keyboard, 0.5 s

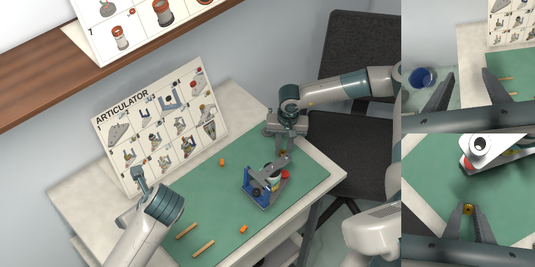R 245 1497 1151, 0 100 0, -99 0 11, 23. L -189 1179 720, -37 83 42, 75 0 66, 60. Camera 1522, -1 77 64, 100 2 0

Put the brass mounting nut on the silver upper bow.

R> r27 x12
